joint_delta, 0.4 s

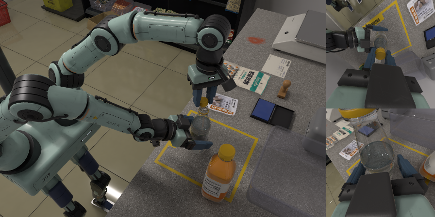R joints -40 50 -9 93 -20 -17 3, 511 237 82, 60 66 -45, 74 -68 0, 94. L joints -20 38 -34 42 0 99 130, 497 237 236, 0 0 -100, 68 73 0, 30. Torso joints 340. Camera 668 -280 793, -34 57 -75, 86 51 0

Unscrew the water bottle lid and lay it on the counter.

R496473490551505475494501 L518354547800413321094470
